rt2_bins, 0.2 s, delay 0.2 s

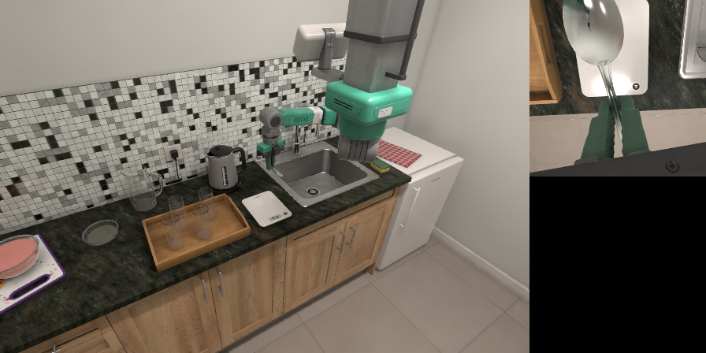R 334 129 1165, 1 0 -100, 17 -98 0, 9. Base. Camera -574 668 1837, 72 -40 -57, -49 -87 -1

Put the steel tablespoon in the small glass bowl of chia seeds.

0 128 128 128 128 128 128 241 128 172 128
